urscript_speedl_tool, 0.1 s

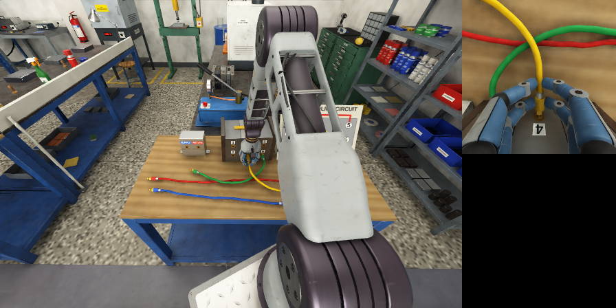R 94 671 618, 0 100 0, -100 0 -9, 5, tips 18 -9 148, 18 12 147, -18 14 147, -18 -13 146. Base. Head -25 45. Camera 1547, 0 71 71, 100 0 0

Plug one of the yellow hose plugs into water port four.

speedl(in_tool([-0.057, -0.002, 0.001, 0.00, 0.04, -0.01]), a=5)
rq_move(255)
set_thumb([0.000, 0.000, 0.000])
set_index([0.000, 0.000, 0.000])
set_middle([0.000, 0.000, 0.000])
set_ring([0.000, 0.000, 0.000])
set_base([0.000, 0.000, 0.00])
set_head([0.00, 0.00])
